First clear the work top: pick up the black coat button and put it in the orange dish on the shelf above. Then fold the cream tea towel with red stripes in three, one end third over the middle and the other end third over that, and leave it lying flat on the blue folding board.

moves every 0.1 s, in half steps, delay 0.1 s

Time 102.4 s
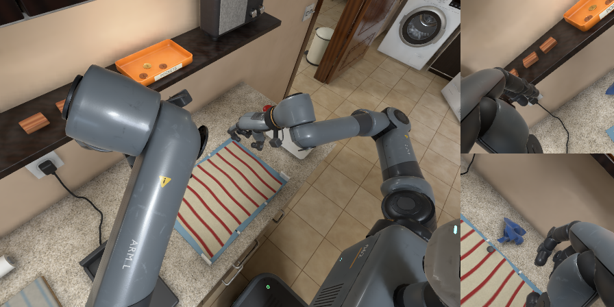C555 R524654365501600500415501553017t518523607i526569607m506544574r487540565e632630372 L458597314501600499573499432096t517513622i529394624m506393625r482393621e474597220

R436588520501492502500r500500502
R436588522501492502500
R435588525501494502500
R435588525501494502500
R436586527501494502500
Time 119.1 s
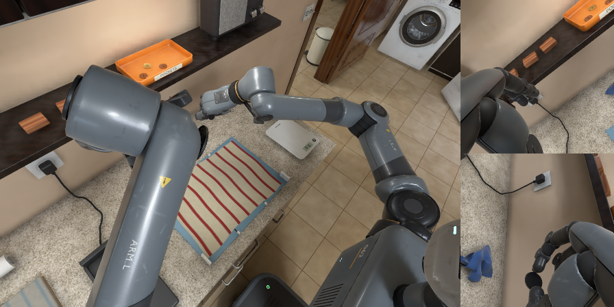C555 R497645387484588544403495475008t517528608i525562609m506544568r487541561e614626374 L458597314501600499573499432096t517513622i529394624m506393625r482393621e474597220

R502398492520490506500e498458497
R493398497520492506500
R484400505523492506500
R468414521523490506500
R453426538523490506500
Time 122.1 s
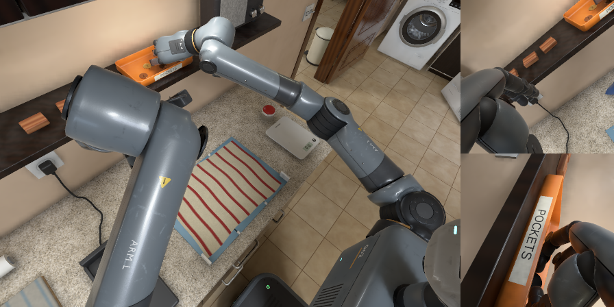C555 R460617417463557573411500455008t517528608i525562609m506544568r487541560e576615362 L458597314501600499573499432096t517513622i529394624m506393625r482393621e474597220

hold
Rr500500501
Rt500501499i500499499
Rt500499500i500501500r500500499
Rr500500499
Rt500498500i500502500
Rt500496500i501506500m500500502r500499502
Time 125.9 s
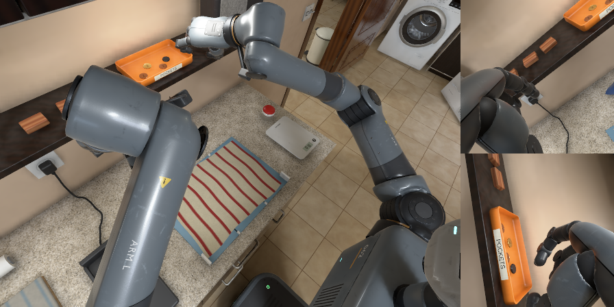C555 R488597395482579559403474505020t517521608i526572609m506544575r487540567e597611370 L458597314501600499573499432071t517513622i529395624m506456576r487460569e474597220

Rt500499502i500502503 Lm500500499
Rt500493509i501511511
Rt500480515i502523515
Rt500472512i503528510
Rt500476505i501518503
Rt500486500i501509499
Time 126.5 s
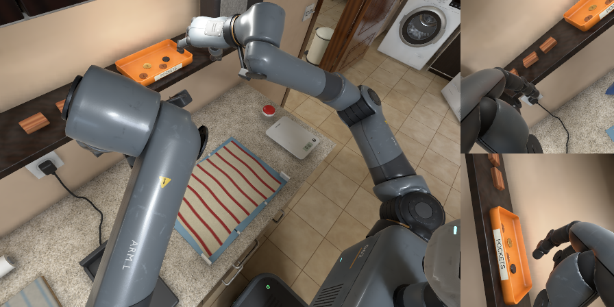C555 R488597395482579559403474505051t517502622i528596625m506544575r487540567e597611370 L458597314501600499573499432071t517513622i529395624m506456575r487460567e474597220

Rt500494499i500503499
Rt500497499
hold
hold
hold
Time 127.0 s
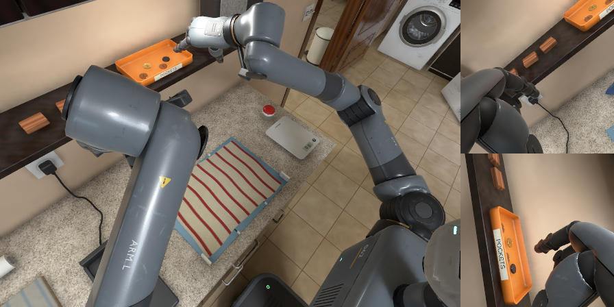C555 R488597395482579559403474505069t517488622i529602625m506544575r487540567e597611370 L458597314501600499573499432071t517513622i529395624m506456575r487460567e474597220

hold
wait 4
R514508500497504502500t500507502i500499500 Lt500498500i499504501
R532518498492508503500t500514502i499494500 Lt500493502i499512502
R556530498489514505500t500518502i499490500 Lt500488502i498516501
R573544498485518507500i499491499 Lt500486501i499513500
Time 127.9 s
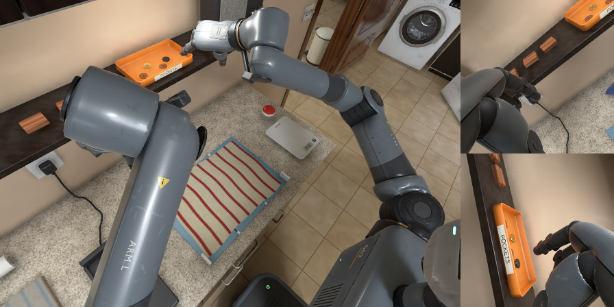C555 R492600395483581557404473510057t517497624i528597626m506544575r487540567e600612371 L458597313501600499573499432063t517509623i528403625m506456575r487460567e474597220

R582556502481522507500t500511500i499491500 Li499511499
R576558503481522507500t500511500i499489500 Li499512500
R548540500487514506500t500512500i499488500 Lt500496498i499513500e493516512
Rt500510500i499490500 Lt500491500i499511501e486532523
R497502499499500498500t500503500i499493500 Lt500488500i500505500e486538530
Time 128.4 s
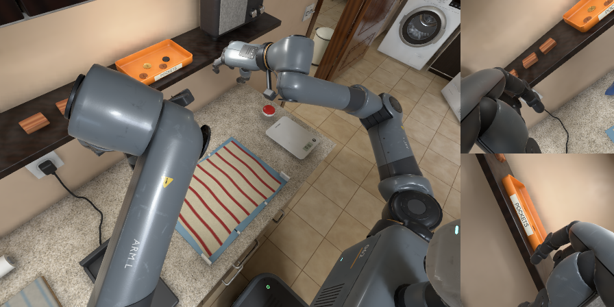C555 R510612395486586548409469529030t517516624i527580625m506544575r487540567e618619373 L459596314500600499573499432038t517495623i526424625m506456575r487460567e474599221

Rt500500499i500496499m500500499r500500499 Lt500488500i500503500e487542532
Rt500497500i500497500m500499500r500500501 Lt500490500e489540535
R511508502498504501500t500503500i500497500r500500501 L503504501t500499500i500506499e492534529
R538540504491512504500t500501500i500498500r500500501 L506518498500498500500i500501500e496518500
R559570507483520506500i500499500e572514494 L511540495503496501500t500498500i500499500e496508464
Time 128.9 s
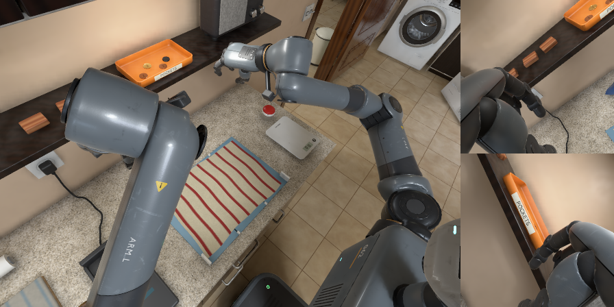C555 R510614395487587547410470531024t517518624i526573625m506543575r487540567e619619373 L458598314501600499573499432022t517482624i526431625m506456575r487460567e471609229

R564582511479522509500t500501500i500499500r500500499 L517568494504494502500t500489498i499507498m500500499r500500499e494518447
R562584512480524510500t500506499i499495499m500500499r500500498 L521590491506492501500t500499500i500499500e493534445
R556588514480524510500t500503500i500499500m500501500r500500499 L521602491506490498500t500499500m500500501r500500501e495542451
R552592514479524509500t500501500i500501500 L519608493506490498500t500502501m500500501r500500501
R553592516481524507500r500500501 L517610494506490501500
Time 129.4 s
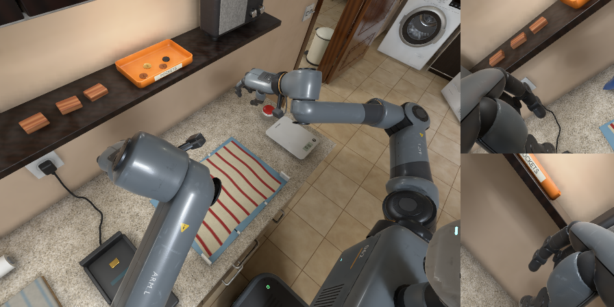C555 R527637398487593533422470555018t517522623i526570625m506544575r487540566e639622370 L463619312500600504578502437020t517479623i526430625m506456575r487460567e469616217

R553590516481522507500 L518606495506488501500i500499500
R555590515479522509500 L517606496507488500500
R555590515479524509500 L515608497507488500500
R555590515480526510500 L513610501507486500500
R554586513483526511500 L511610502510484501500
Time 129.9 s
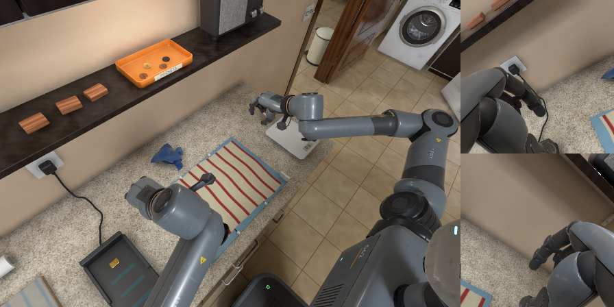C555 R541662401485597518439476576020t517521624i526572625m506544575r487540567e654621363 L467649311498599510584507447020t517479624i526429625m506456575r487460567e470628207

R553578509484528513500 L511610502510484501500
R550568504486530516500 L512608500510482501500
R545556500489530516500 L520602494516476502500
R539546498492530517500 L527592487518470503500
R537538495493532519500 L531576482518468503500
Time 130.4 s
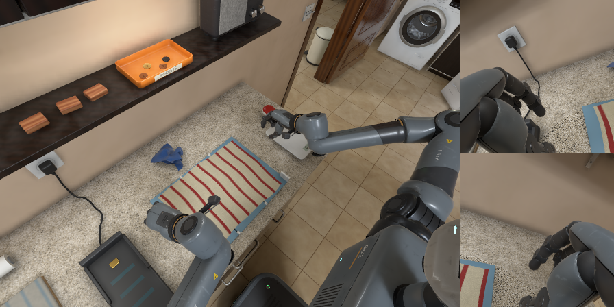C555 R554680402475596511464480591020t517521624i526572625m506544575r487540567e661615357 L471677311494598521593513465020t517479624i526428625m506456575r487460567e471643205

R534532494493532519500 L532560479518468503500
R531526492495532518500 L534548478520468501500
R528520492497532518500 L535540477520466501500
R527516490499532517500 L534534476518466503500e518548512
R526514488499532517500 L534530476517468501500e519544514
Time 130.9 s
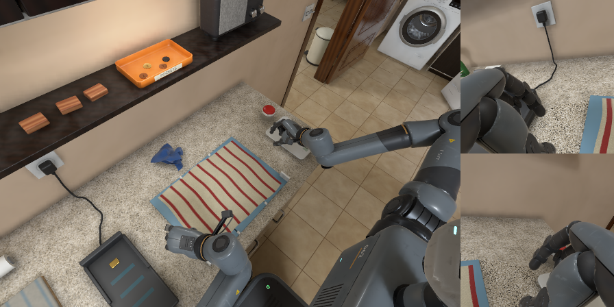C555 R562687401463591516496481598020t517521624i526572625m506544575r487540567e662611354 L480692305484592535598518498020t517479624i526428625m506456575r487460567e476658205

R523512488500532519500 L534526476517468501500e521548515
R520508487500532519500 L536526474518468503500e529556515
R520506487500530519500 L536524479520468501500e567596504
R519506485499530517500 L535522477519468500500e626640488
R521508484499532517500 L534524471517466501500e650632482
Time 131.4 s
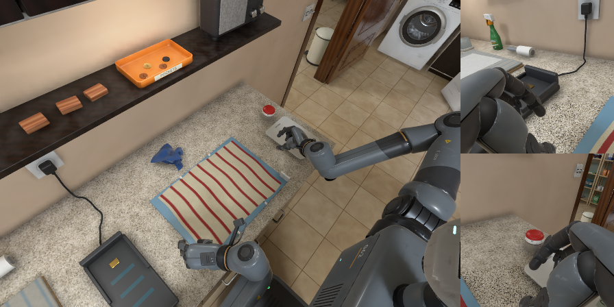C555 R568689398454584529528483594020t517521624i526572625m506544575r487540567e663614354 L490698299471585544594517529020t517479624i526428625m506456575r487460567e485675208

R521508484502532518500 L534526468517466504500e641594486
R520506487502530518500 L537526472517466504500e618562491
R517508486499530517500 L538530473518466503500e606544491
R515508486499530517500e512566500 L536532474518468503500e603530486
R515508486501528516500e518586491 L535536473518470503500e602522484
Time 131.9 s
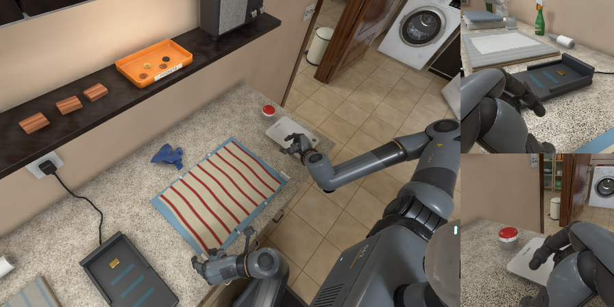C555 R573691394451576543557490582020t517521624i526572625m506544575r487540567e664622356 L499705292455577546580511560020t517479624i526428625m506456575r487460567e520699204

R515506490502520511500e516572487 L531536475516474502500e589512483
R510502494502514506500e510548489 L524532482510482501500e568504484
R503500498e506524494 L509518492506492501500e535500492
hold
R498500501500500500500 L497500499
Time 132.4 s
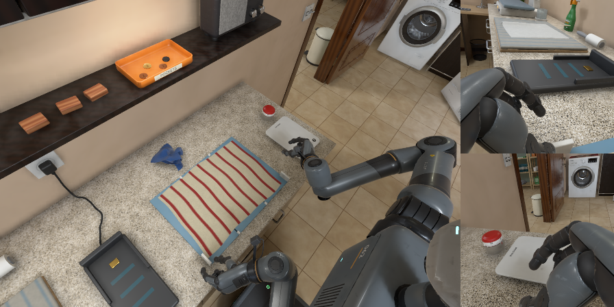C555 R576692393452572550568495573020t517521624i526572625m506544575r487540567e667638354 L505712287447572545568505573020t517479624i526428625m506456575r487460567e540702200

R500500500
L500502500t500496500i500503500
L495510508i500504500e516502506
L491518515t500495500i500504500e533504510
L491528520t500496500i500504500e538502511
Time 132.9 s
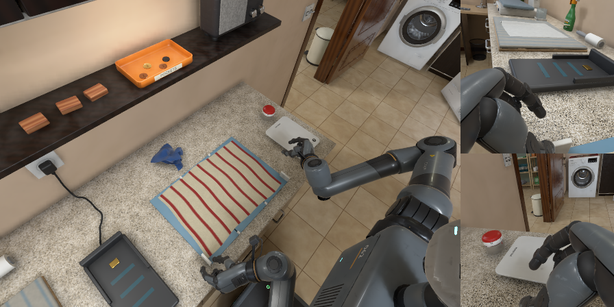C555 R576692393452572550568495573020t517521624i526572625m506544575r487540567e667638354 L504713288447572545568505573015t517476624i525431625m506456575r487460567e541702200

L490532518i500502500e533500510
L491530513t500493498i499507498m500500498r500500498e518500505
L494524506t500499500i500501500m500500499r500500499
L498514501t500494499i499505499m500500499r500500499
Lt500503501i500498501m500500501r500500501
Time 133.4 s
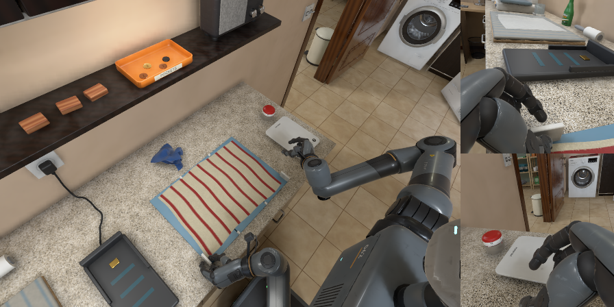C555 R576692393452572550568495573020t517521624i526572625m506544575r487540567e667638354 L502720292447572545569505573007t517470623i525437624m506456574r487460566e548703202

hold
Lt500502501i500500501
Lt500501500i500503500
Li500504500
Li500505500
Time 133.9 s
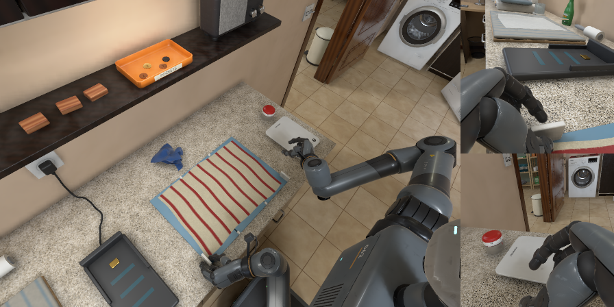C555 R576692393452572550568495573020t517521624i526572625m506544575r487540567e667638354 L502721292447572545569505573008t517472624i525438625m506456575r487460567e548703202

hold
Li500505500
Li500505500
Li500505500
Li500505500
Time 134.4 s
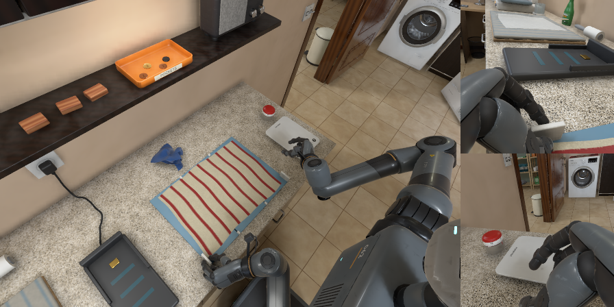C555 R576692393452572550568495573020t517521624i526572625m506544575r487540567e667638354 L502721292447572545569505573005t517472623i524445625m506456575r487460567e548703202

Lt500495499i500504498
Lt500490498i499508496m500500498r500500498
Lt501486496i499512493m500500497r500500497
Lt502485496i499513494m500500497
Li499513494m500500497r500500497
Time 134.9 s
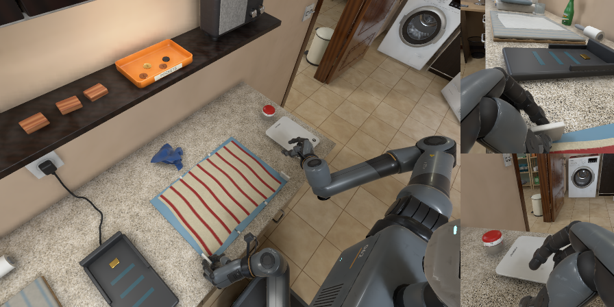C555 R576692393452572550568495573020t517521624i526572625m506544575r487540567e667638354 L502721292447572545569505573000t517468623i524448624m506456573r487460564e548703202

Lm500500497r500500497
Lm500500497r500500497
Lt501487496m500500497r500500497
L500498500498500504500
L503490501496502517500m500500497r500499497
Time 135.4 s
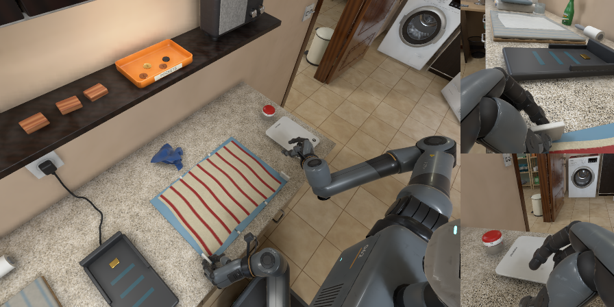C555 R576692393452572550568495573020t517521624i526572625m506544575r487540567e667638354 L502721292447572545568505573000t517468623i524448624m506456568r487460560e548703202

L504478502494504535500e499500498
L509462506486510566500m500500497r500499498e493500497
L518448512474518593500e494498494
L531432525465528604500e467498490
L542420540455536603500m500499499r500499499e428496492
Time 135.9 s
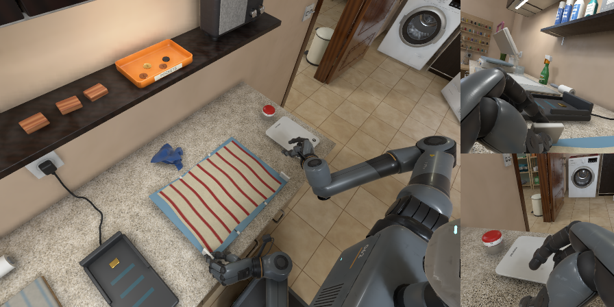C555 R576692393452572550568495573020t517521624i526572625m506544575r487540567e667638354 L504710294420540544559552562000t517467623i524447625m506456564r487458557e546703202

L559412562443538596500e408494502
L582416590430534590500e415494519
L623440632422530586500e443500556
L655480667417530582500t500490497e473506584
L656558668409532577500e490506585
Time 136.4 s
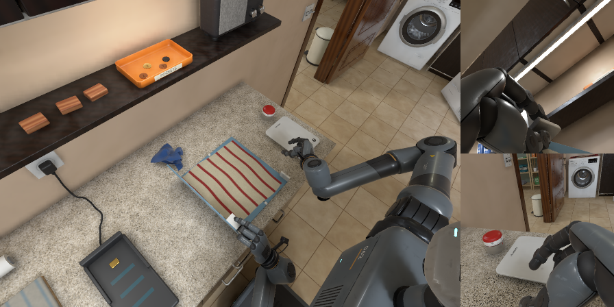C555 R576691392452572550568494573020t517521624i526572625m506544575r487540567e667637354 L527688319420501560502600501000t517464622i524444625m506455563r486458556e529702207

L631612641410534570500t501493498i498520491e493502564
L576600582423536547500i498518492
L528550529446532523500t504490497i499514494
L503510501
L492484491501504494500
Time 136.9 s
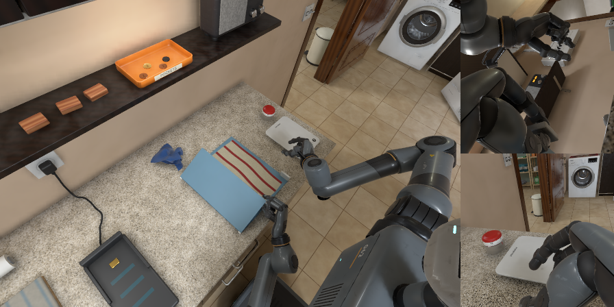C555 R576692393452572550568495573020t517521624i526572625m506544575r487540567e667638354 L551707344437512577453573450000t515467623i524449624m506455563r486458556e526702219

L483462480522496483500
L468444466539488475500
L450434444552480466500
L433436426559474459500
L419450412562470455500
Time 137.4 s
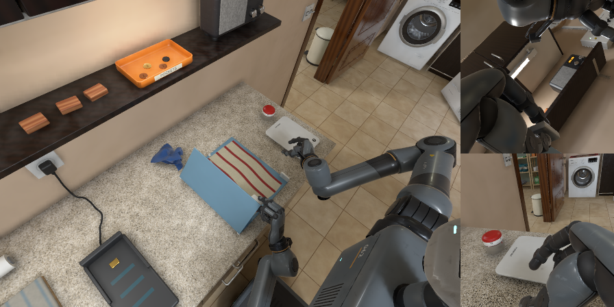C555 R576692393452572550568495573020t517521624i526572625m506544575r487540567e667638354 L542694334431503573476593473000t516467623i524449624m506455563r486458556e524702216

L413468406560468452500e539506468
L409494404556466447500
L411518405553464442500
L418542413553460430500
L427560423552458419500
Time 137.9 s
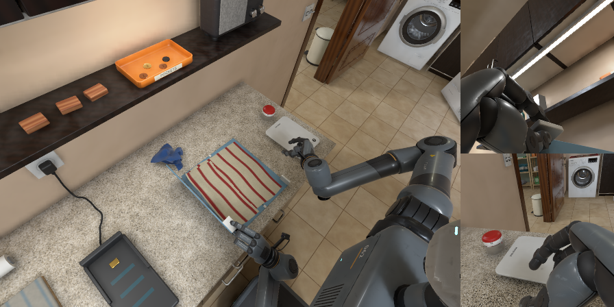C555 R576692393452572550568495573020t517521624i526572625m506544575r487540567e667638354 L518690309415509551525594525000t518464622i524445625m506455563r486458556e533703208

L441572438548462412500t501493498
L450576449544466412500t500491497i498518491
R500500500 L460576459537474417500i499517492e564492492
L468574468531484423500
L479562482522492438500t501487496i499514493
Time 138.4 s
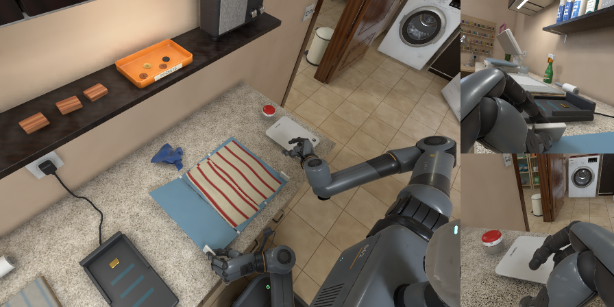C555 R576692393452572550568495573020t517521624i526572625m506544575r487540567e667638354 L504710294427555540564537567000t517467623i524448624m506455563r486458556e553703205

L488548489517494453500t501491498i499510496
L494532494511496469500t501497499i500502499
L496518498507498481500t500500499i500499500
L499508498t500501500i500498500
L500502500t500501500i500498500
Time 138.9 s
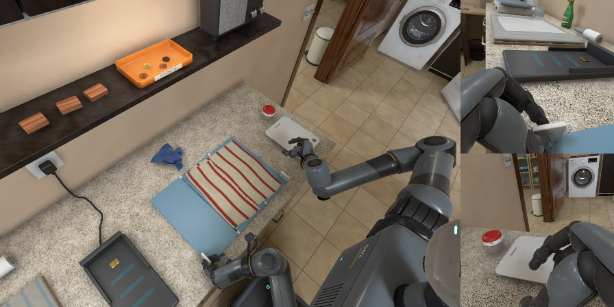C555 R576692393452572550568495573020t517521624i526572625m506544575r487540567e667638354 L502720292446571545568506573002t517469623i524447624m506455563r486458556e561701203

Lt500502500i500497500
Lt500506500i501492500m500501502r500501502
Lt500509500i501486500m500500506r500501505
Lt500506501i501488501m500500506r500502507
Lt500502501m500500506r500502506
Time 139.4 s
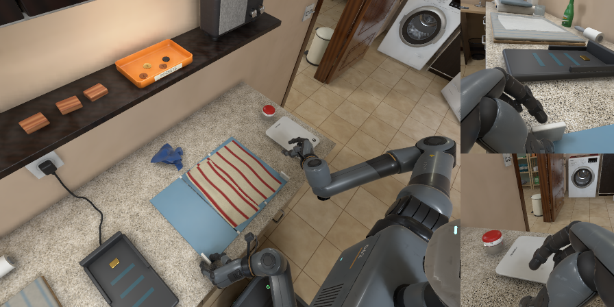C555 R576692393452572550568495573020t517521624i526572625m506544575r487540567e667638354 L502720292446571545568506573014t517476623i525436624m506456567r487459560e561701203

Lt500499500m500500505r500501505
R503506493 Li500499500m500501505
R505514482e505522492
R507526467e514548481 L499488498t499503500i500497500r500500501
R511538455e515570469 L499472498t500502500i500498500
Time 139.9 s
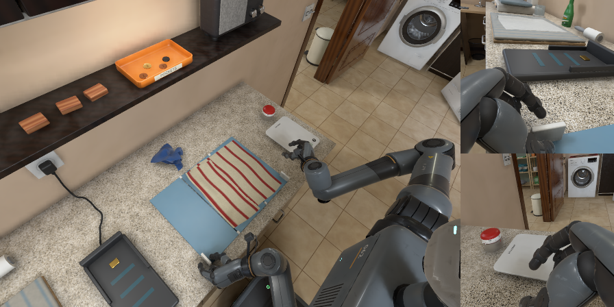C555 R576694390452572550568495573020t517521624i526572625m506544575r487540567e668640353 L502720292446571545568506573016t517476623i526431625m506456575r487460566e561701203

R515548443e523582454 L493456500t500507500i501493500
R517552437e525588439 L482440502t500511500i501489500
R518552443e523576433 L462432503t500516500i502485500
R519550452e523558433 L444428505499500498500t500514500i501487500
R517540468e519536445 L437432505
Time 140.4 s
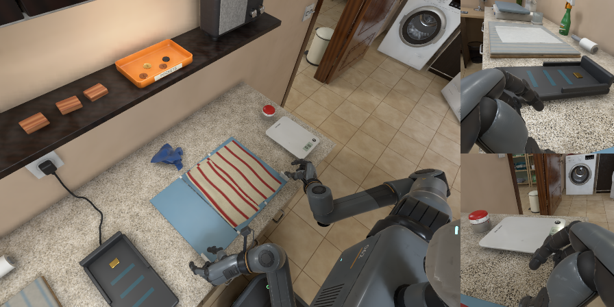C555 R581706375452572551569495573020t517521624i526572625m506544575r487540567e673660340 L496705292446572545568506573038t517491624i527416625m506456575r487460566e560702207

R514530481e514518462 L439436506
R509516492e508506483 L453450504t500501500e461508535
R502506496e504500495 L469464503e451508520
Re502500499 L482482502e462504508
Le485502503
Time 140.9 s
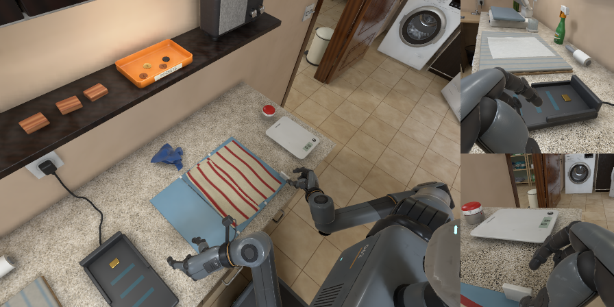C555 R584712372452572551569495573020t517521624i526572625m506544575r487540567e676665331 L484692294447572545569506572047t517497623i527411625m506456575r487460566e551704217

hold
L502498499
R501500502t500502500i500499500 L500498500502500499500
R495506508t500504500i500496500e499510491 L500500500
R490514514t500505500i500496500e494526480
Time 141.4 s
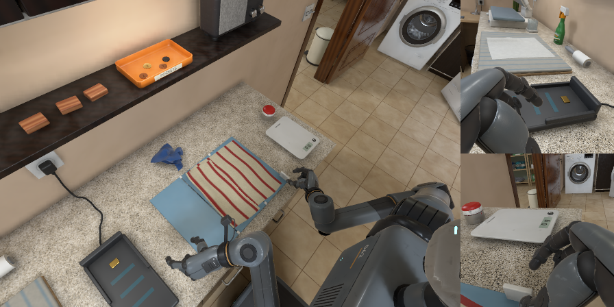C555 R583712372452572551569495573019t517522624i526571625m506544575r487540567e676666331 L483692294447572545569505573047t517497623i527411625m506456575r487460566e549704218

R486522519t500505500i500496500e490538473
R486528519t500500499i500499500e489540472
R489528512t500504499i499495499m500500499r500500499e488532474
R493526507t500502500i500497500m500499500r500500499e491524479
R497518502t500504500i499496499m500500499e497512488
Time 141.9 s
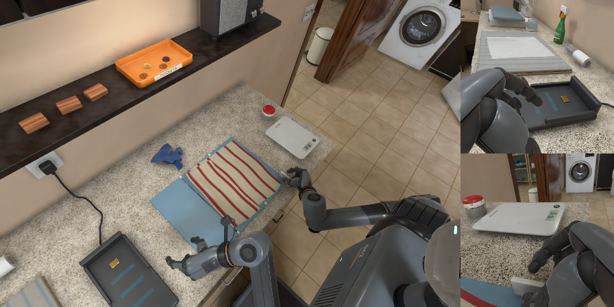C555 R580718376452572551569495572011t517527623i525565624m506544574r487540566e673674325 L483692294447572545569505573047t517497623i527411625m506456575r487460566e549704218

Rt500498501i500501501m500500501r500500501e500504496
Rt500501500i500499500r500500501
Rt500506499i499494499m500500498r500500498
Rt501512497i499488496r500500497
Rt501514496i499486495m500500497r500500497
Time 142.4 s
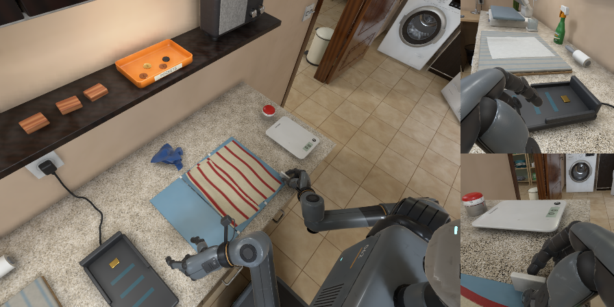C555 R580720376452572551569495572004t517532623i525561624m506544574r487540565e672676323 L483692294447572545569505573047t517497623i527411625m506456575r487460566e549704218

Rt501512497m500500497r500500497
Rt501510497m500500497r500500497
Ri499492498m500500497r500500497
Rt501510497m500500497r500500497
Rt501511497i499491497m500500497 L500500500
Rt501512496i499490496m500500497r500501497
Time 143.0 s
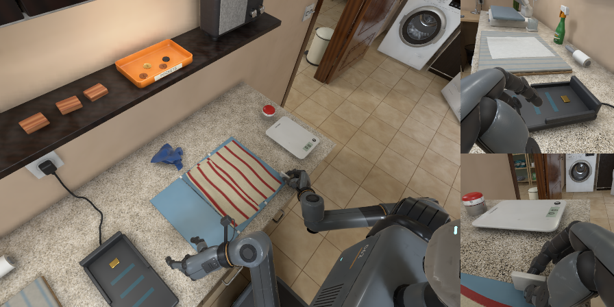C555 R580720376452572551569495572000t517535622i524555623m506544568r487540560e672676323 L483692294447572545569505573047t517497623i527411625m506456575r487460566e549704218

Rm500500497
R500492500512498500500t501513496i499490496m500500497e501508487
R498484497528496499500m500501498r500501499e498516475
R496470491558492491500
R490456485589484483500
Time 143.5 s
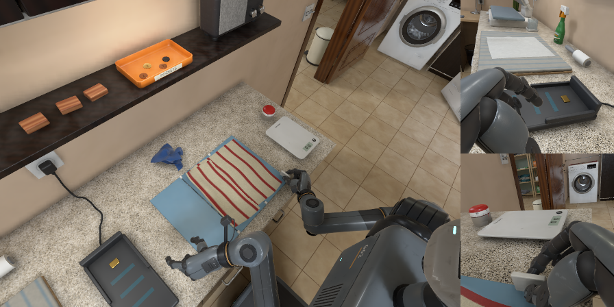C555 R580717376452564560568483572000t517536622i524556623m506545564r487542557e672678321 L483692294447572545569505573047t517497623i527411625m506456575r487460566e549704218

R479438475602472474500
R468424466606464465500
R448416445603460453500t501510497i499486495r500501500e483474566
R427414423597464440500e482466571
R389434383592466432500t500508497i499484493e469488558
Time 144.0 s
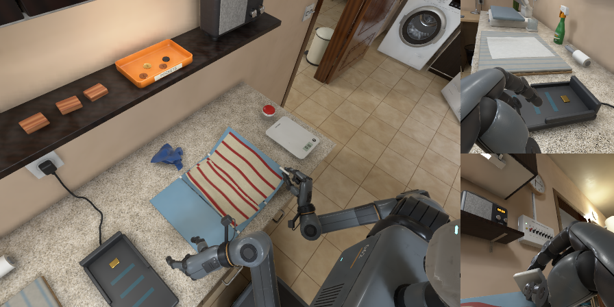C555 R571696366443512581532412535000t518538622i525560625m506545564r486543557e669676330 L484692294447572545569505573047t517497623i527411625m506456575r487460566e549704218

R353466345587468425500
R346538338583466418500t499504498i499482493
R362610356578466414500t499502500
R412614407559466422500t500501500
R463564462535466440500t503508498i499486494
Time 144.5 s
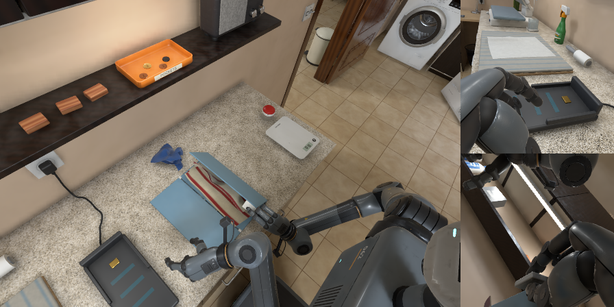C555 R534702329425503566464414463000t515537622i524555623m506545564r486543557e655682339 L483692293447572545568505573047t517497623i527411625m506456575r487460566e549704218

R495524492513478465500t504512496
R507494503498492494500
R516468514486502516500
R527446528476510532500
R545436547465518546500
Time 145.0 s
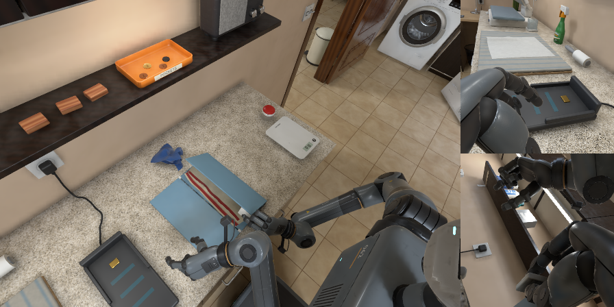C555 R534703328419510558459420456000t516537622i524554623m506545564r486543557e655676345 L483692294447572545569505573047t517497623i527411625m506456575r487460566e549704218

R563432564457524556500
R575442580452530559500
R583460589447534558500
R589484595445536555500
R588508593442536550500
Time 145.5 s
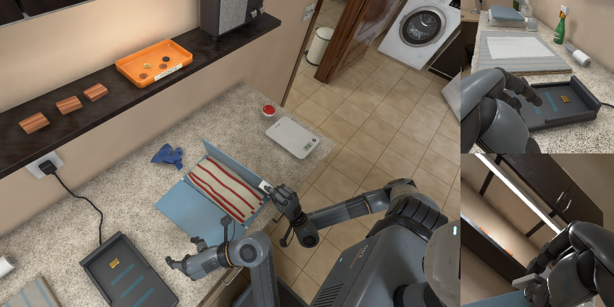C555 R553688348433501575501400502000t517537622i524555623m506545564r486543557e661676339 L483692294447572545569505573047t517497623i527411625m506456575r487460566e549704218

R582534587430540547500
R575556580419544548500t501504499
R564574566411540543500t500503499i498477492
R554584554406534539500
R538574544412530533500t500508497i499485495
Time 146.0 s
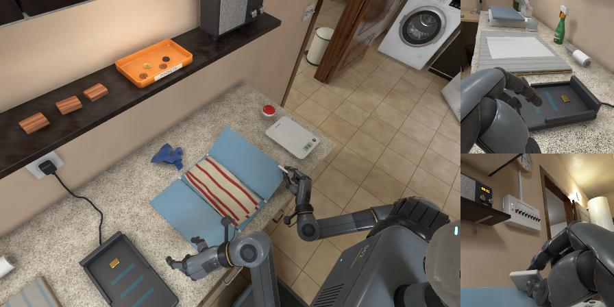C555 R574700370455534582550433555000t518540622i525559625m506545564r486543557e667680326 L484692294447572545569505573047t517497623i527411625m506456575r487460566e549704218

R529570534419520526500t501512496
R521562522433512522500t501514495
R516550514447508517500t501512496i499490497e511494484
R510536508463504509500t501505498i500496499e506494494
R503522505477502505500t500499500i500501500e503496498
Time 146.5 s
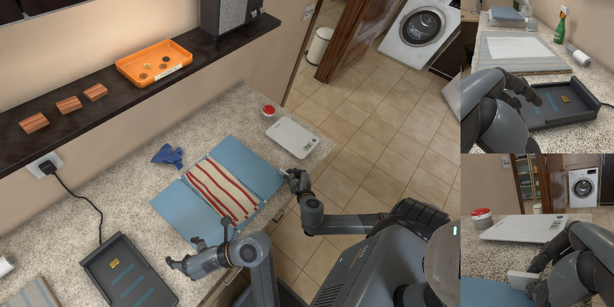C555 R580717376453568556568488572000t517539622i525558625m506545564r486543557e671681316 L483692294447572545569505573047t517497623i527411625m506456575r487460566e549704218

R501510502488502503500t500499500
Rt500499500i500502500
Rt500498500i500502500
R500502500t500495500i500504500m500500501
Rt500489501i501508500m500499505r500498504
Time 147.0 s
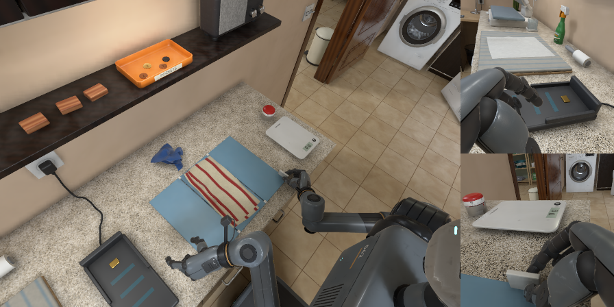C555 R580720376452572551569495572001t517536623i525561625m506545564r486543557e672681315 L483692294447572545569505573047t517497623i527411625m506456575r487460566e549704218

Rt500490501m500498507r500497506
Rt499492501m500499507r500498507
Rm500500506r500499506
hold
Rt500499500
